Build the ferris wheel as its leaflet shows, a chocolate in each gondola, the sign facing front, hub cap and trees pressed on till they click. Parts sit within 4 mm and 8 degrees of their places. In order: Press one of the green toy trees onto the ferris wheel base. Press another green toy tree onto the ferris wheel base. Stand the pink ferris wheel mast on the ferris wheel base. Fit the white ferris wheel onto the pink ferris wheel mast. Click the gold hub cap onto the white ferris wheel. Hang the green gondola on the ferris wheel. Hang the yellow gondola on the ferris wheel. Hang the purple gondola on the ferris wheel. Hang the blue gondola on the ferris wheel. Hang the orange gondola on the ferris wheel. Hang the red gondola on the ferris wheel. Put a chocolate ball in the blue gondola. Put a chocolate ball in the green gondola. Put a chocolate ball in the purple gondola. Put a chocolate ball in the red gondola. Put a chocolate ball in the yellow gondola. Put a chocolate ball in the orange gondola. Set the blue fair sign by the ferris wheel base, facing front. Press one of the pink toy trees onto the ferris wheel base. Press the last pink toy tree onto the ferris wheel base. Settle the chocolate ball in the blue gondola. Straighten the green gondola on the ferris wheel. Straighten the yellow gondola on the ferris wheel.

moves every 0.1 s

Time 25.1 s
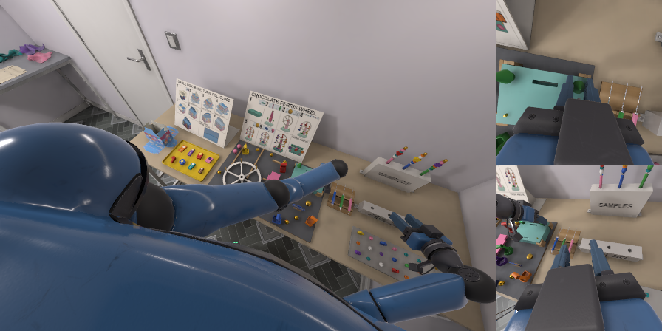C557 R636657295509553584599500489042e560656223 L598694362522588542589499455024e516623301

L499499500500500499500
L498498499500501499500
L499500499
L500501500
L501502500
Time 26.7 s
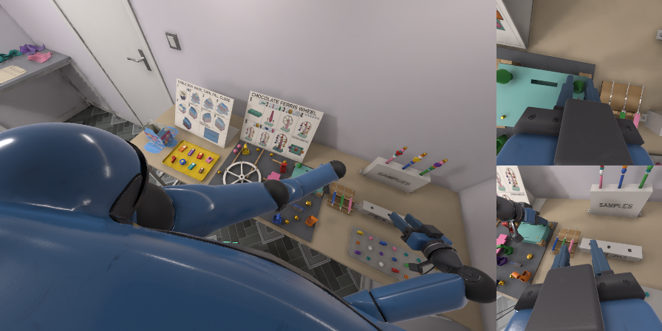C557 R636657295509553584599500489042e561656224 L598696362524588542589498455024e516623301

L499499500
L499498499
hold
hold
L499498500500500500515
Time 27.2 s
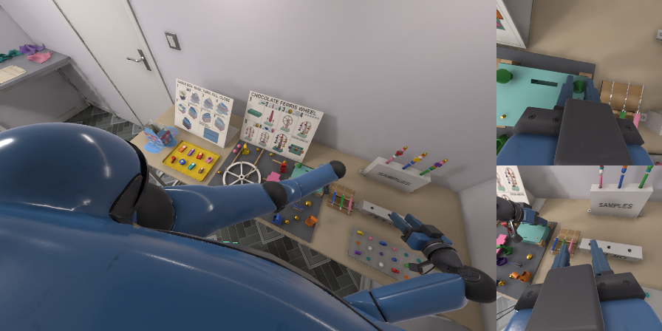C557 R636657295509553584599500489042e560656223 L597696362524588542589498454024e515625300

L500498500500500500510
hold
hold
hold
hold
L499499499
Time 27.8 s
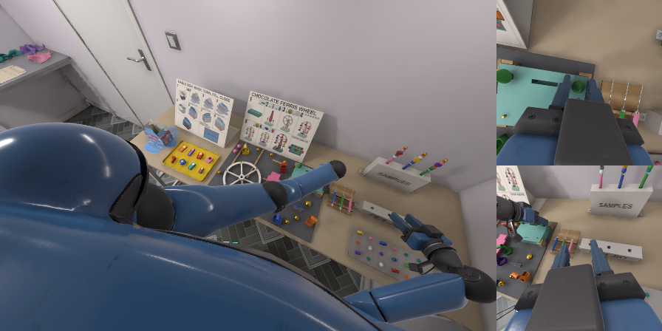C557 R636657295509553584599500489042e561656223 L597695362524588542589498454034e515624300

L498493496
L496487493
L495484492
L495484493501502501500
L497490496504514507500
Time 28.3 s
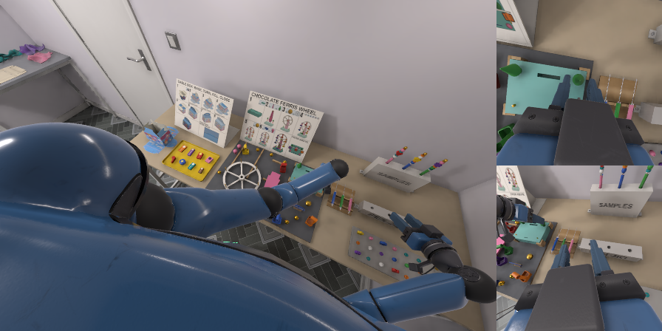C557 R636657295509553584599500489042e561656224 L595689359524588542588499453034e511630297

L499497499507527514500
L501499501509532516500
L500500500509531515500
L494499497508525514500
L488498495507517512500
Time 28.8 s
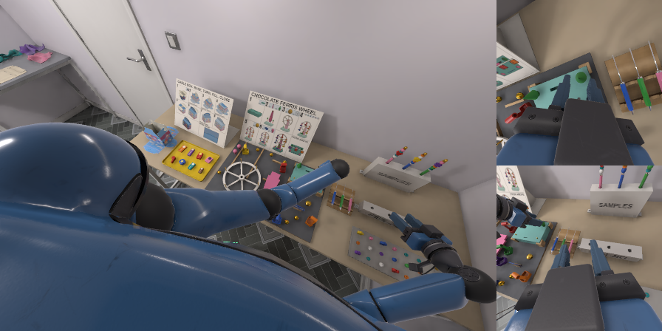C557 R636657295509553584599500489042e560656223 L594688358522588543549528418034e510631296

L486497494507514510500
L485497494507513510500
L485498495507513511500
L486498495507513511500
L486498495507512510500
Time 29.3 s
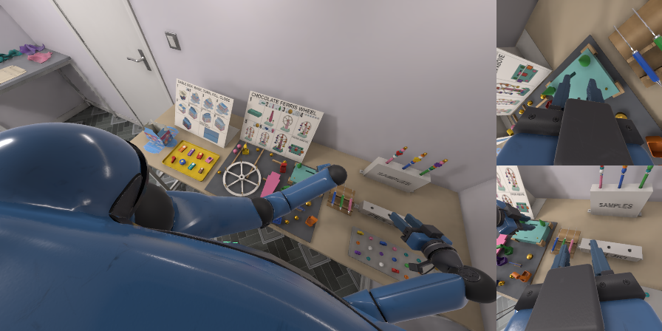C557 R636657295509553584599500489042e560656223 L586686355517585550518547413034e504638291

L485498494508512510500
L485497493508513510500
L486496493507513510500
L486497494507513511500
L485498494507513511500
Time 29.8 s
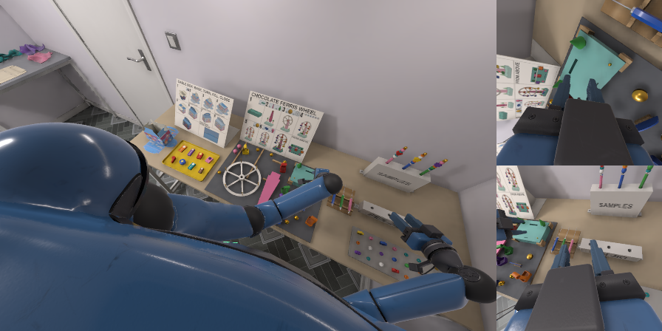C557 R636657295509553584599500489042e561656224 L578685351514581558486559421034e497644286

L486498495507513510500
L486498496507513510500
L485498495507513511500
L485497494507513511500
L485496494507513510500
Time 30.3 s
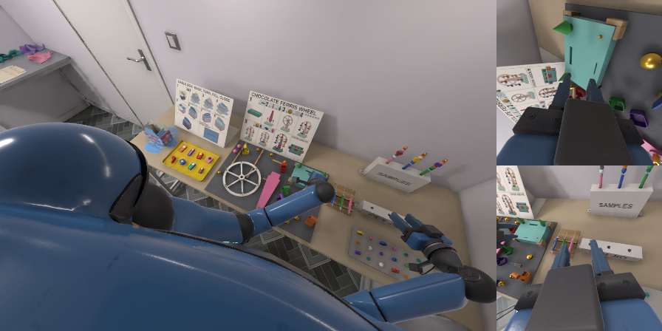C557 R636657295509553584599500489042e560656223 L570683348514575565455563436034e488649281

L486496495507513510500
L486497495508513510500
L486498494508512510500
L486498493507512511500
L486498492507513511500
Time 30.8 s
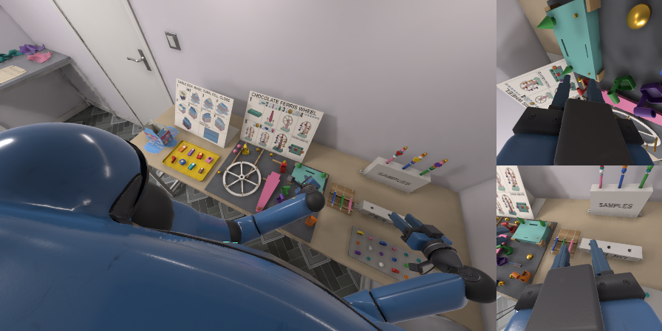C557 R636657295509553584599500489042e560656223 L562682345516569571429558460034e478653276

L484498492507513510500
L483499492507513510500
L483498491507513510500
L482498490507513510500
L480499490507513510500
